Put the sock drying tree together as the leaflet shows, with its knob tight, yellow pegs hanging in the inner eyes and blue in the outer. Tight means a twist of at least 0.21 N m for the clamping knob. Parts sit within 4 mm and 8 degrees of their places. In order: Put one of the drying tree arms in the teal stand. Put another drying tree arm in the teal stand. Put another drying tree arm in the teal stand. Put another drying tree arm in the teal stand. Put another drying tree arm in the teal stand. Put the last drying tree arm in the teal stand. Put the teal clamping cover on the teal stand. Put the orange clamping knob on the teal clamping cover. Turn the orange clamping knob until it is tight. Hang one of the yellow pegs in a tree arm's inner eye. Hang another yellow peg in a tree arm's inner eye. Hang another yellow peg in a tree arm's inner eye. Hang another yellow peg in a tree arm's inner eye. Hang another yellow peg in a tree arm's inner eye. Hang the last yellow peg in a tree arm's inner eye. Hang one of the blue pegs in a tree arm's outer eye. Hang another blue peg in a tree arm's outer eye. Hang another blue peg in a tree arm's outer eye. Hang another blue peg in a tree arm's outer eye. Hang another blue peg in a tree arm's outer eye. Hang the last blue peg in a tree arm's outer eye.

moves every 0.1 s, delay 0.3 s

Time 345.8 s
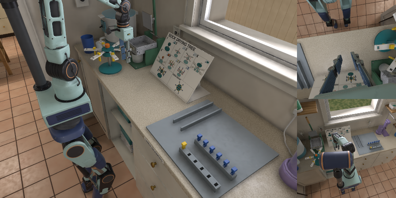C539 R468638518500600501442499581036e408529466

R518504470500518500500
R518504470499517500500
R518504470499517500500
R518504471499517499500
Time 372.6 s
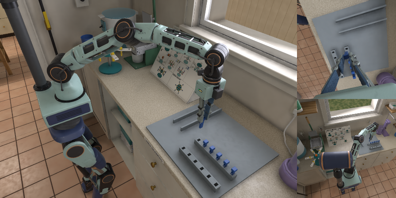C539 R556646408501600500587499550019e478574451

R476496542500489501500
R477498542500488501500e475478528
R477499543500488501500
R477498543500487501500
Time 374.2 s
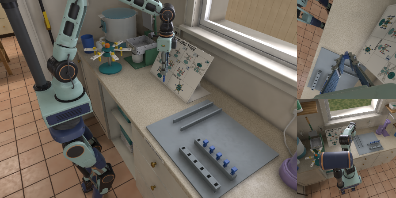C539 R519635481502600500529500596019e434539481

R478498543501483500500
R477497543501483501500
R477498543500483501500
R477499543500483500500
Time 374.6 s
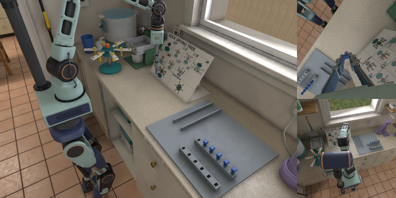C539 R509634500501600500504500600019e427536483

R476499543501483500500
R477499542501484500500
R478499541500484501500
R478498542500484501500
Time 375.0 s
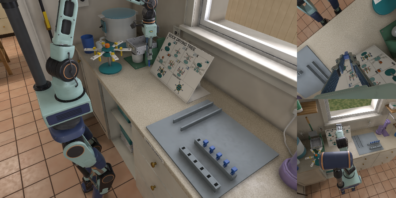C539 R499633519501600500477500597019e423536485

R477498543501484500500
R477499542501485500500
R478499542500485500500
R478499542500486500500e496509520
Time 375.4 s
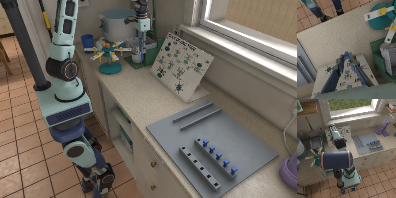C539 R489632538500600500454500589019e421537489

R477498544501486500500
R477498543501487500500
R477499543501488500500
R477499544500488501500
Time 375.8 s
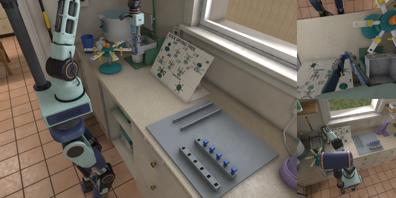C539 R480632557501600500435500576019e420540497

R477499543500489500500
R477499542501490500500
R477499542501493500500
R479499541501497500500
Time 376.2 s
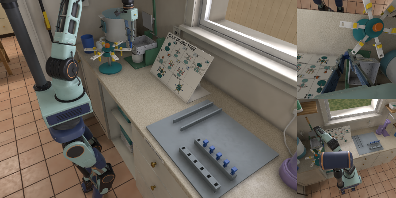C539 R470631576500600500422500562019e419545506

R479500540
R481500538501499500500
R483499534
R484500530
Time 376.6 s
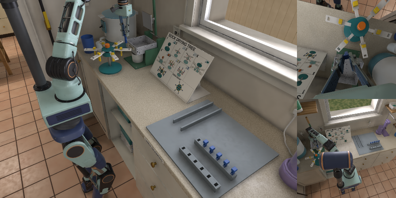C539 R460630595500600500415500553019e419554517

R487504525
R490508520
R493510512
R497509505
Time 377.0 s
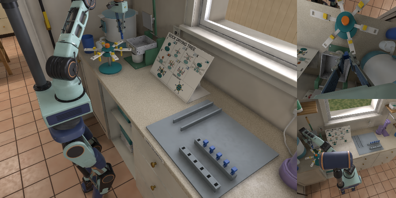C539 R452630610500600501415500553019e419566528

R499506502
R500504501
R500503501
hold
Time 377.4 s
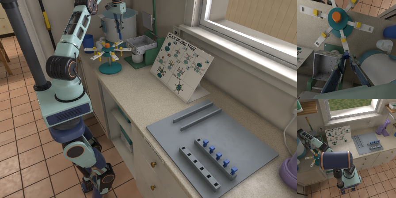C539 R449634616500600501415500553019e420572533

hold
hold
hold
R500503500
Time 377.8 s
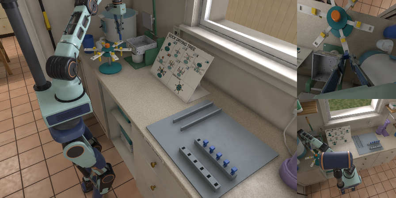C539 R449635616500600501415500553019e420573533

R500505500
R499505500
R499503500
R500502500
hold
R500501500
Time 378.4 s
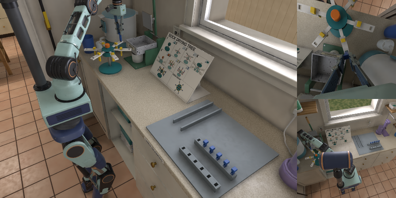C539 R449637616500600501415500553019e419573533

hold
hold
hold
R500501500
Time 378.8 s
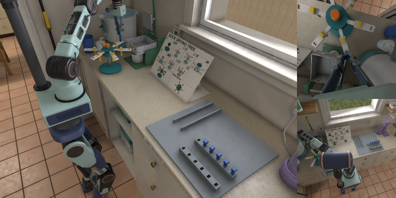C539 R449638616500600501415500553019e419572533

hold
R500502499
R500503499
R500503500
R500503500499501500500
hold
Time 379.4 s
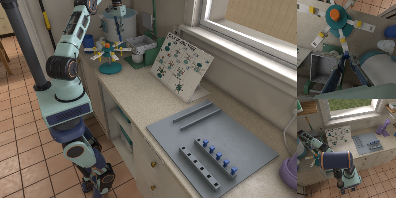C539 R449638616500600501415500553019e419572533

hold
hold
hold
hold
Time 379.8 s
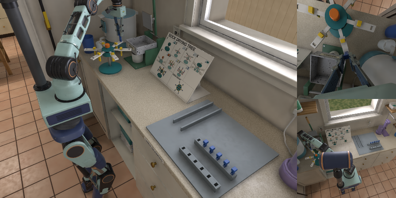C539 R449639616500600501415500553019e419573533

hold
R500500499
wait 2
R500501499
R501503499
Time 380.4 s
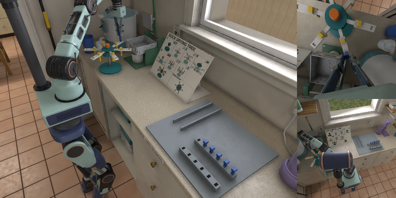C539 R449639616500600501415500553019e419572533

R501505499
R501507499
R500506499
R500505499
R500503499
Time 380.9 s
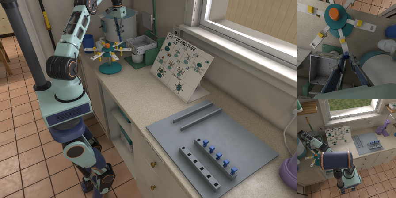C539 R449640616500600501415499553019e419572533

hold
hold
R500501499
hold
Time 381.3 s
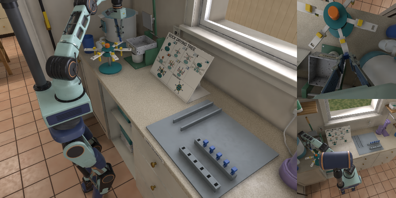C539 R449642616500600501415500553019e419572533

hold
R500502500
R500503500
R500505500
R500505500
R500505500
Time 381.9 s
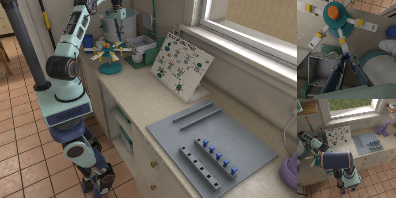C539 R449643616500600501415500553019e419572533

R500504500
R500503500
hold
R500500500
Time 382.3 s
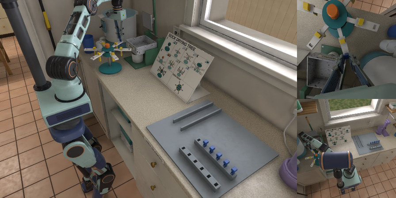C539 R449645616500600501415500553019e419573533

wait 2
R500503500
R500506500
R500507500
R500507500
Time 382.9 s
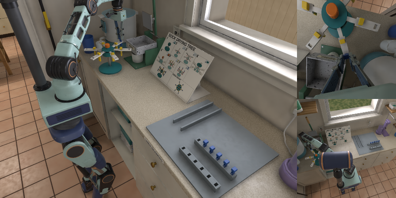C539 R449646616500600501415500553019e419573533

R500506500
R500504501
R500502501
R500501500
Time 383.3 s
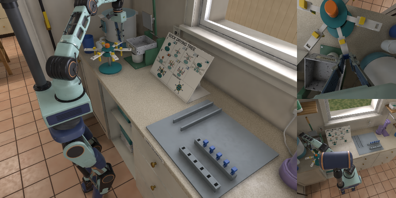C539 R449649616500600500416500553019e419573534

hold
hold
hold
R501500500500500500517
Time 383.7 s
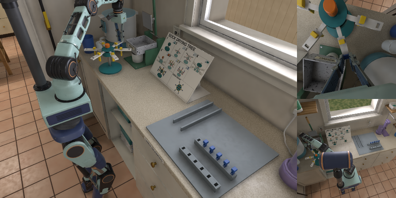C539 R449650616500600500415500553019e419574534

hold
R500500500
hold
hold
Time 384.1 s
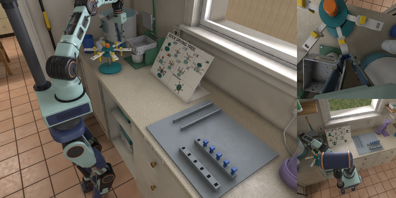C539 R449650616500600501415500553027e419574534

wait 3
R500492500
R500484500
R501476498
R503473495
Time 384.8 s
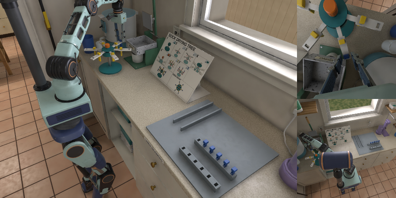C539 R449650616500600501415500553036e419574534

R508474484
R513478472e496468479
R518487463500504500500e495464473
R520496459500508500500
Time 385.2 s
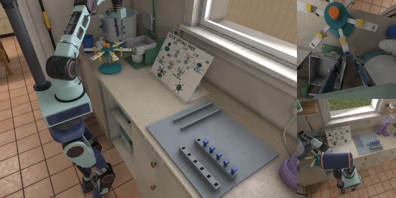C539 R450640615500600501416500553036e419572532

R522500456500510500500
R523500456499511500500
R522500456499512500500
R523502456499513500500
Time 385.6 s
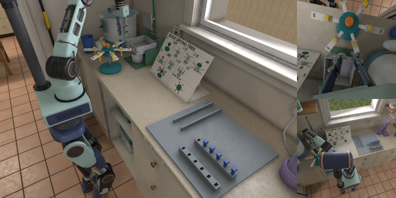C539 R457635601500600501419500558036e418557521

R522502456499514500500
R522502457499515500500
R523503457500516500500
R524504456500516500500
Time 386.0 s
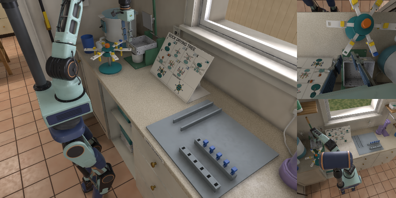C539 R466635581501600501431499572036e418547509

R523504457499516500500
R523504458499516500500
R523504457499517500500
R523503457500517500500e501495488
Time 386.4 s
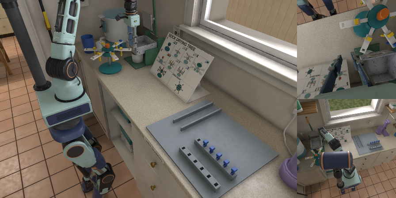C539 R476636561501600502450499586036e419541499

R523504456500517500500
R523504458499517500500
R524505458499518500500
R523505459499517500500
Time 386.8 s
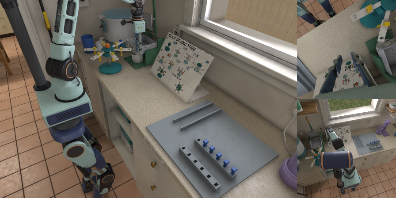C539 R486638542501600501473499596036e420538493

R522504458499517500500
R522504459500517499500
R523504459500517499500
R523504458500517500500
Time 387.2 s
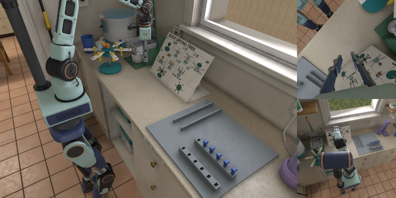C539 R496640523500600501500499600036e423537489

R523505458499517500500
R524505457499518500500
R523504457500517500500
R524504457500517499500e517508501
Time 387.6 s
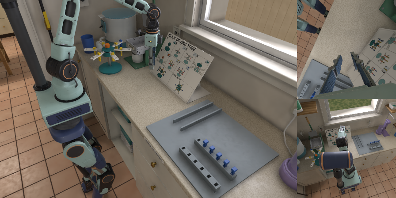C539 R506642505501600501526499597036e427537486

R524504457499517499500
R524504458499516500500
R524504457500515500500
R524505456500515499500
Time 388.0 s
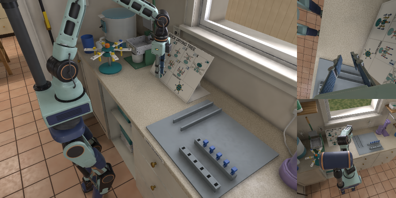C539 R516644486501600501550499587036e435540485

R524505457500514499500
R523505457500513499500
R523505456499512499500
R523505456499512500500
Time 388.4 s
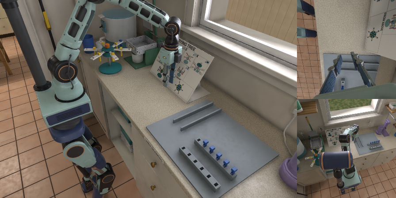C539 R526646466500600500569500572036e446545484

R523505457500511500500
R523505458500509499500
R524504457500506499500
R524504457
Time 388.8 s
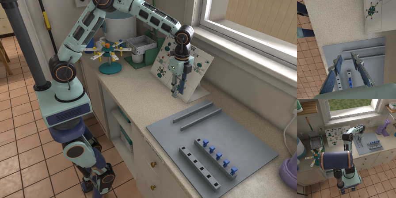C539 R536648447500600500582500557036e458553478

R523506456
R522506457e523527472
R523505458
R524506459
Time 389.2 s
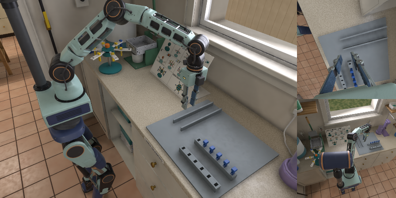C539 R546650428500600500587500549036e470562467

R522513461
R518519466
R513525477
R508526488
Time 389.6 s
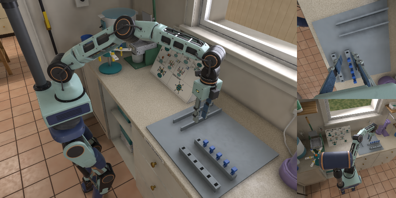C539 R556652409500600500587500550036e480576452

R505521495
R502514498
R500509499
R500505501
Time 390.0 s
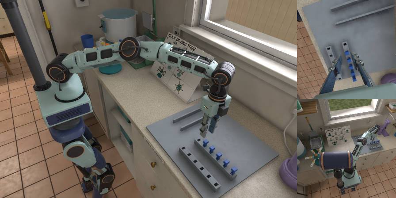C539 R561663398500600500587500550036e484590439

hold
R501501500
hold
hold
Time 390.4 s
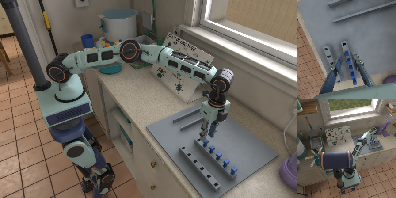C539 R562667398501600500587500550036e484592440

hold
R500503500
R500507499
R500510499
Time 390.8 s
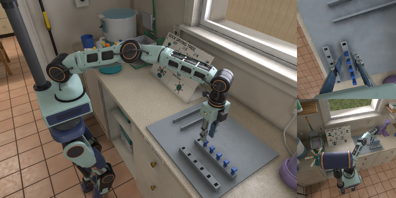C539 R562668398501600500587499550036e484592440

R499510499
R499509499
R500508500
R500507500
